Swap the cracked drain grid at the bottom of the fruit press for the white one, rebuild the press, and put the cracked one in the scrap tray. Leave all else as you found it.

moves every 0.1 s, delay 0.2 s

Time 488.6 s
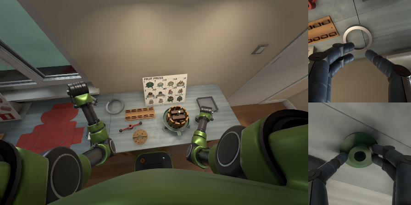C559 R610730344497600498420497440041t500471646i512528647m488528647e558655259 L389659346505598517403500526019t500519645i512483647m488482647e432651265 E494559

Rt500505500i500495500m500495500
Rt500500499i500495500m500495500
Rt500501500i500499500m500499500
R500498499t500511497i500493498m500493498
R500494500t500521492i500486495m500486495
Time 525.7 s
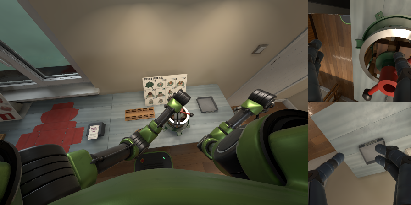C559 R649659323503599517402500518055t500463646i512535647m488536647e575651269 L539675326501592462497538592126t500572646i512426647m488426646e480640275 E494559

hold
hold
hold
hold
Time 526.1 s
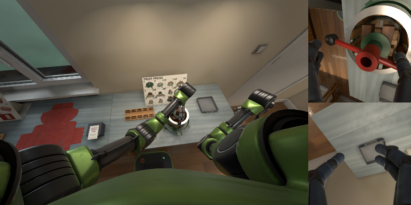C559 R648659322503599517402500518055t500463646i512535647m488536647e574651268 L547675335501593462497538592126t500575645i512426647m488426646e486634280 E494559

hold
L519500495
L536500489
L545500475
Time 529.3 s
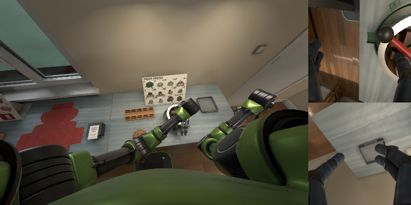C559 R648659323503599517402500518055t500463646i512535647m488536647e575651269 L543677311502593463498537593126t500574646i512426647m488426646e476646265 E494559

L502500556
L522500551t500503499
L538500541
L550499522
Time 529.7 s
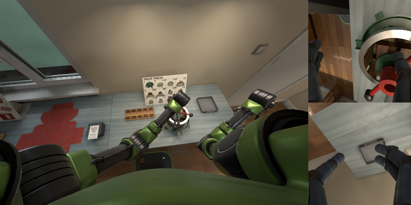C559 R649659323503599517402500518055t500463646i512535647m488536647e575651269 L539677326501593462497538592126t500573647i512426647m488426646e479641274 E494559

L556499502
L554499480t500501499
L546499463
L528500448
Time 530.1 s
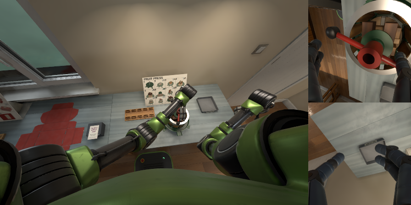C559 R648659322503599517402500518055t500463646i512535647m488536647e575651268 L553678333501592462497538592126t500575646i512426647m488426646e491631280 E494559

L509500441
L486500443
L466499451t500498501
L451499467
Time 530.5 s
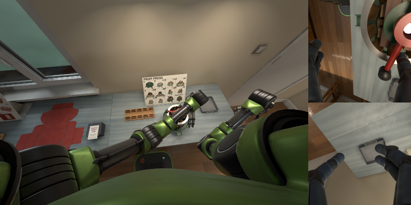C559 R648659322503599517402500518055t500463646i512535647m488536647e574651268 L562678318501593463497537593126t500577644i512426647m488426646e491635272 E494559

L442499485
L442500507t500498501
L447500526t500498501
L462501542
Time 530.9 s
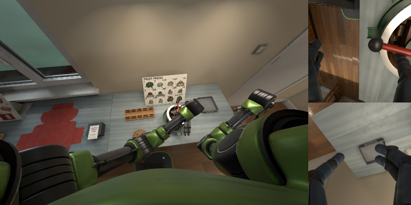C559 R648659323503599517402500518055t500463646i512535647m488536647e575651269 L548678309502593463498537593126t500575645i512426647m488426646e478645265 E494559

L479501551
L502500554t500501499
L522499551t500502499
L539499540t500503499
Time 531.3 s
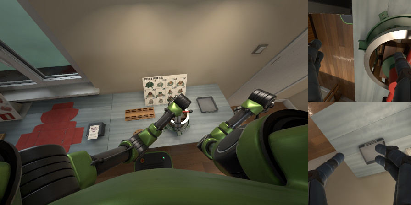C559 R649659323503599517402500518055t500463646i512535647m488536647e575651269 L538678322501593462497538593126t500573646i512426647m488426646e477643271 E494559

L550500524
L553500504t500502499
L549500488
L538500478
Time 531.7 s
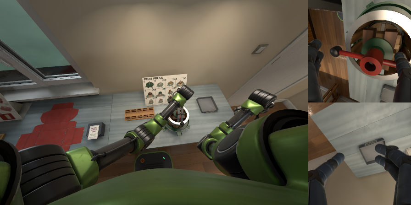C559 R649659323503599517402500518055t500463646i512535647m488536647e575651268 L549679333501592462497538592126t500575646i512426647m488426646e488633280 E494559

L526500474
L516500476
L509500480
L505500485t500499501
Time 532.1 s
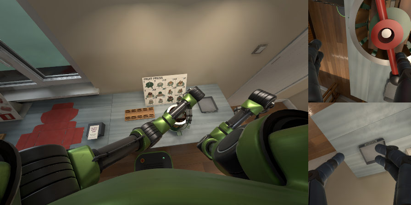C559 R648659322503599517402500518055t500463646i512535647m488536647e574651269 L561679328501593463497537593126t500576645i512426647m488426646e493630278 E494559

L502500489
hold
L500499495
Lt500498501
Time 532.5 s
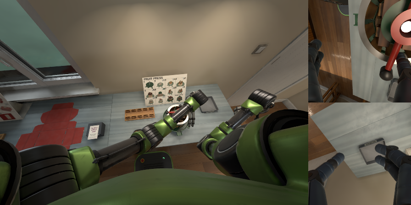C559 R648659323503599517402500518055t500463646i512535647m488536647e575651269 L563679324501593463497537593126t500577645i512426647m488426646e494631276 E494559

hold
Lt500497501
hold
hold
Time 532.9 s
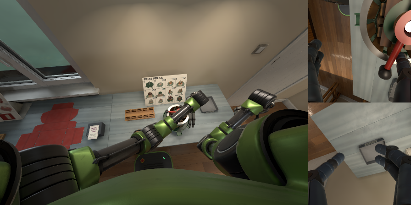C559 R648659323503599517402500518055t500463646i512535647m488536647e575651269 L563679323501593463497537593126t500576645i512426647m488426646e494631276 E494559

hold
L499499498
L498499498
hold
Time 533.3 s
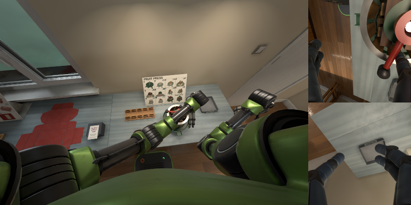C559 R648659323503599517402500518055t500463646i512535647m488536647e574651269 L563679323501593463497537593126t500575646i512426647m488426646e494631276 E494559

hold
hold
Rt500505500i500495500m500495500 L498499505
R497499499500499500500 L498497510
R485500500500496500500t500505500i500495500m500495500 L498486511
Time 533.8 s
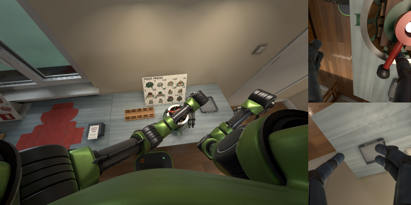C559 R648659323503599517402500518055t500463646i512535647m488536647e574651269 L563679323501593463497537593126t500575646i512426647m488426646e493631276 E494559

R470502501501491500500t500505500i500495500m500495500 L499474508t500501500
R452505502501486501500t500503499i500498499m500498499 L497461503
R438506502501482501500t500511497i500491498m500491498 L492455501501499500500
R430507502501479501500t500504499i500497499m500497499 L478455504501496500500
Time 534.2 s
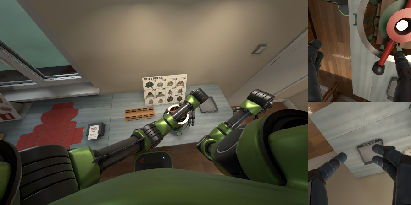C559 R643659323502598517401500513043t500469646i512530647m488530647e570653266 L563675326501593463497537593126t500575646i512426647m488426646e494629278 E494559

R427506502501478501500t500511497i500491498m500491498 L462459510502492499500
R426506502501477501500t500497501i500501501m500501501 L447470515503489499500
R425506503501477502500i500502501 L437480517504487499500
R426506503501477502500t500494502 L431488518504486499500
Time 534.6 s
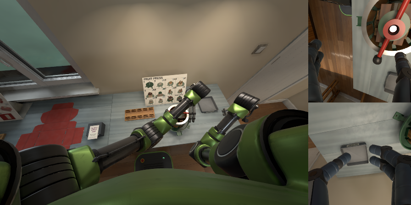C559 R623662325498598518400500491028t500478643i512523645m488523645e558655257 L556661328504593464493536593126t500575646i512426647m488426646e491632280 E494559

R426507503501477502500 L428494519505485499500
R426507501501477502500 L427498520505485500500
R426507499501477502500 L428500520505484500500
R426507498501477503500 L428500520505484500500
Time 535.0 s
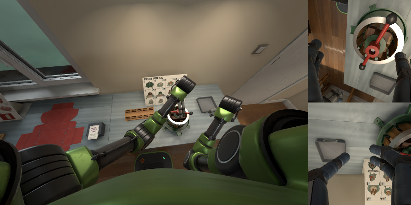C559 R600664326493598517406499467036t500473645i512526646m488526646e551656246 L536658335510595470479531593126t500575646i512426647m488426646e479639279 E494559

R426508497500477503500 L427499519505484500500
R426508495500477503500 L426500518505485501500
R427508494500477502500 L426500515505485501500
R427507492501477502500 L426500513505484501500
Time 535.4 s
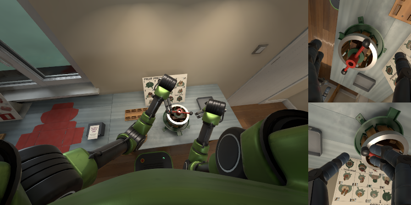C559 R577667326487598515417497445036t500473645i512526646m488526646e549655235 L514658342516596477464527589126t500575646i512426647m488426646e468644277 E494559

R427507491500477503500 L426499511505484501500
R427506488500477503500 L426499509505484501500
R427505486500477503500 L426499508505484502500
R428505483500477503500 L425500507505484502500
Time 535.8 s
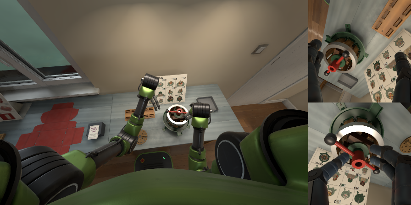C559 R555669324482598511433496426036t500473645i512526646m488526646e554653228 L491658347518597485449522583126t500575646i512426647m488426646e459648274 E494559

R428506481500477503500 L424502505505484502500
R428507479499477502500 L425501503505484502500
R428509478499477502500 L425500502505484502500
R429511478499477502500 L425499500505484503500
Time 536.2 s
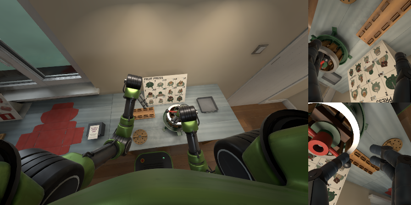C559 R532671319478597506453495412036t500473645i512526646m488526646e562653227 L468658350519598494435517574126t500575646i512426647m488426646e450650271 E494559

R429515477499477503500 L425499498504484503500
R430520478499478503500 L426499495504484503500
R432526479499479503500 L426499493504484503500
R437534481499480502500 L426499491504484503500
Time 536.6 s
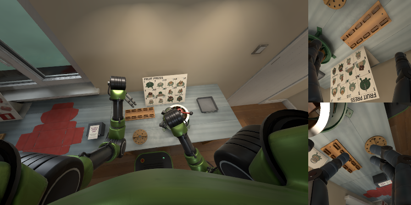C559 R510674313476597499476493403036t500473645i512526646m488526646e566653233 L445658351517598502423512562126t500575646i512426647m488426646e444651268 E494559

R442541482499481502500 L426499492505484504500
R449549483499483502500 L426499492504484504500
R455556485499485502500 L427499493504484504500
R464563489499488501500 L427499492504484504500
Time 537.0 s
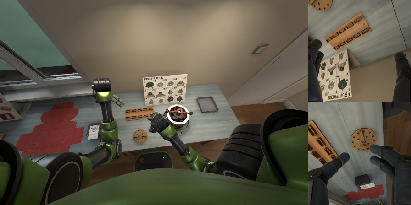C559 R491685307476597493497492400036t500473645i512526646m488526646e566654239 L422658349514599509413508549126t500575646i512426647m488426646e439652266 E494559

R473568493500491501500 L429499492504484504500
R481570495500494501500 L438500493503486504500
R488570496500496501500 L450500494502488504500
R493562497 L468499495
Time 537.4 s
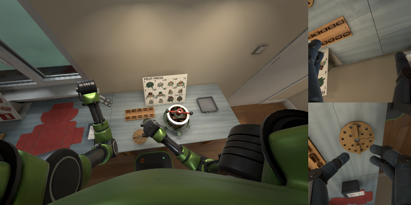C559 R480704303476597489511491401036t500473645i512526646m488526646e565655242 L399658347509599515406503533126t500575646i512426647m488426646e434651266 E494559

R496550498
R498532498 L494499498
R500517498
hold
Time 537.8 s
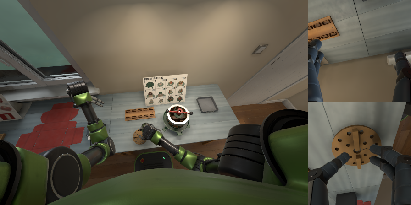C559 R477723303476596488513491401036t500473645i512526646m488526646e563655243 L388658346505599516403500526126t500575646i512426647m488426646e432651266 E494559

R501502499
hold
hold
hold
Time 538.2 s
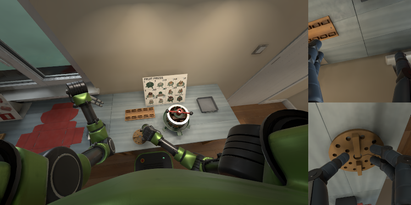C559 R477726302476596488513491401036t500473645i512526646m488526646e563655243 L388658346504599516403500525126t500575646i512426647m488426646e432651267 E494559

hold
R501500500 L502499499
L503499500
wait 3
R501499499
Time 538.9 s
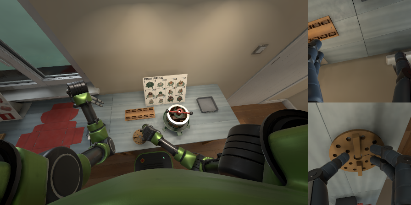C559 R477726303476596488513491401036t500473645i512526646m488526646e563655243 L389658346504599517403500525126t500575646i512426647m488426646e432651267 E494559

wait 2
R501505500500500501500t500504500i500496500m500495500
R501510500
R500513500t500504500i500496500
R500513499t500504500i500496500m500495500
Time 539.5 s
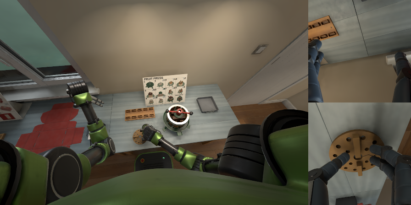C559 R477727303475596488513491401031t500475645i512524646m488523646e563655243 L389658346504599516403500525126t500575646i512426647m488426646e432651267 E494559

R500509499t500504500i500496500m500495500
Rt500504500i500496500
Rt500504500i500496500m500495500
Rt500504500i500496500m500495500
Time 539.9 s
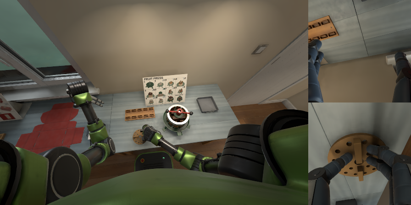C559 R477730303475596488513491401022t500480645i512520646m488518646e562655243 L389658346504599516403500525126t500575646i512426647m488426646e432651267 E494559

Rt500504500i500496500m500495500
Rt500504500i500496500m500495500
Ri500496500m500495500
Rt500499500i500496500m500495500
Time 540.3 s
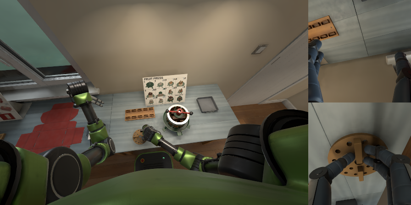C559 R477730303475596488513492401014t500484645i512516646m488513647e562655243 L389658346504599517403500525126t500575646i512426647m488426646e432651267 E494559

Ri500495500m500498500
R501501499m500500499
R501500499i500496500
R501496499t500499500i500495500
R502484499
R502469499501501500500i500495500m500501500
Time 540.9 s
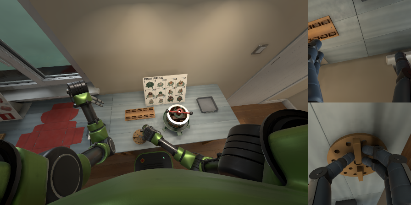C559 R477730303475596488513491401012t500483645i512512646m488511646e562655244 L389658347504599517403500525126t500575646i512426647m488426646e432651267 E494559

R504451502i500499499
R506438505501502500500t500509497i500494497m500494498 L501499498
R510431512500503500500t500518492i500488493m500486494
R515431520500504500500t500503501i500497501m500496501
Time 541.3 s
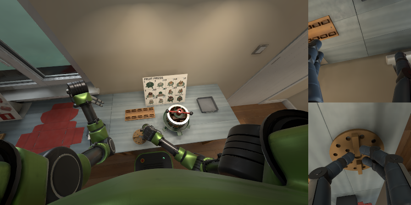C559 R478720303475596489512492401011t500482645i512508646m488511646e564655242 L389658346504599516403500525126t500575646i512426647m488426646e432651267 E494559

R521437529499506500500t500499503m500500502
R527444538500508500500t500496504m500502503
R533453546500510500500t500501501m500499501
R537463550500511500500t500504500
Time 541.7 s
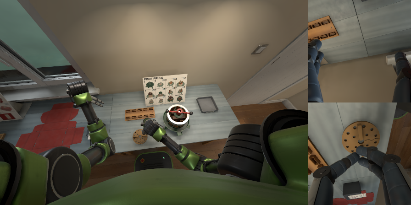C559 R482700310474596490508492401000t500489645i512504646m488506646e562655242 L389658346504599517403500525126t500575646i512426647m488426646e432651267 E494559

R541474555500512499500t500504500
R543483558500513499500t500504500
R543492560500513499500t500503499i500497499m500497499
R543498561501514499500t500511494i500490495m500489495
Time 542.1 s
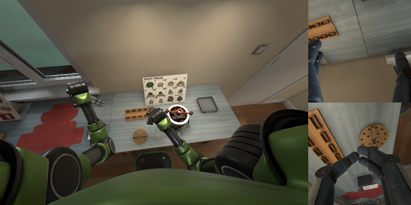C559 R494688325473596493496491400000t500492645i512504647m488505647e556656245 L389658346504599517403500525126t500575646i512426647m488426646e432651267 E494559

R544503560501514499500t500519488i500483491m500483491
R545505559501514499500t500521487i500482490m500482490
R548507556501514500500
R550508554501514500500
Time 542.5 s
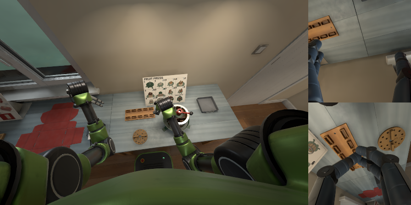C559 R507688344473596497481491402000t500496643i512501645m488501645e552656254 L389658346504599517403500525126t500575646i512426647m488426646e432651266 E494559

R554509550501515500500t500517490m500485492
R557509548501515499500
R560509543500516499500
R563509539500516499500
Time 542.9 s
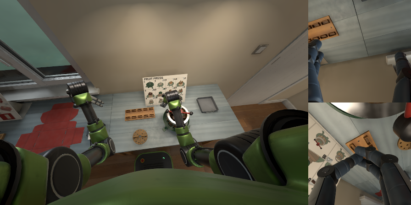C559 R522690361472596501467491406000t500497642i512500645m488500645e551655263 L389658346504599517403500525126t500575646i512426647m488426646e432651266 E494559

R567510534500516499500
R570511530501516499500
R572511525501516499500
R573511519501516499500
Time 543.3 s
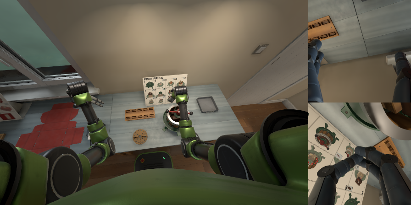C559 R542693374473596505451491413000t500497642i512500645m488500645e553653271 L389658346504599517403500525126t500575646i512426647m488426646e432651266 E494559

R573511514501515499500
R573511508500515499500
R573510504500515499500
R574509499500515499500
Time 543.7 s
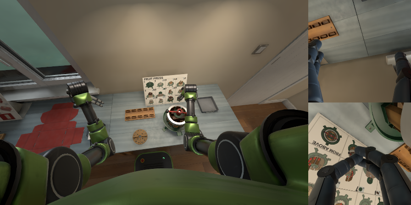C559 R564697380474596510438491422000t500497642i512500645m488500645e557652276 L388658346504599517403500525126t500575646i512426647m488426646e432651266 E494559

R575508496501514499500
R575508492501514499500
R575508489500513500500
R575508488500514500500
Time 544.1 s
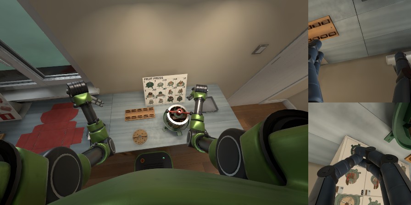C559 R587700380476596514426491433000t500497642i512500645m488500645e563651278 L388658346504599517403500525126t500575646i512426647m488426646e432651266 E494559

R575509487500514500500
R575509487500514499500
R575509488500513499500
R574512488500513499500
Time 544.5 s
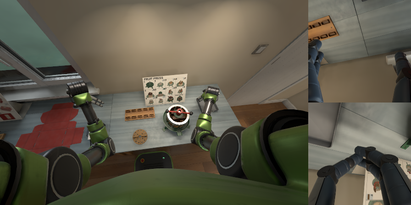C559 R611703377478596517417491445000t500497642i512500645m488500645e570649281 L388658346504599517403500525126t500575646i512426647m488426646e431651266 E494559

R570519489500512499500
R562526490500511499500
R543531492500508499500
R524532495
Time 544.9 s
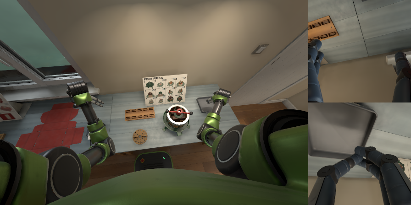C559 R633708374481596520411491456000t500497642i512500645m488500645e580644285 L388658346504599517403500525126t500575646i512426647m488426646e431651266 E494559

R509524497
hold
hold
hold
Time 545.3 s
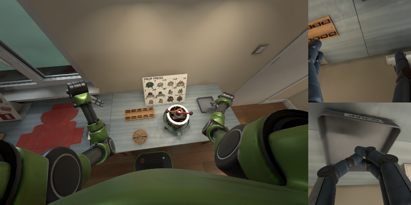C559 R642717373482596520408491461000t500497642i512500645m488500645e583642288 L388658346504599516403500525126t500575646i512426647m488426646e431651266 E494559

hold
R499499499
hold
hold
hold
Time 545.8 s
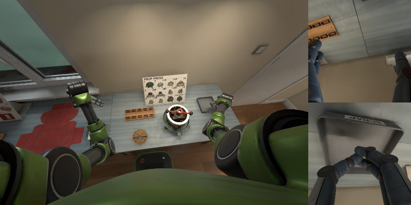C559 R642718373483596520408492461000t500497642i512500645m488500645e584642288 L388658346504599516403500525126t500575646i512426647m488426646e431651266 E494559

R498498499
hold
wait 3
R498485498t500514492i500489494m500489494
R496469497t500499499i500503499m500504499
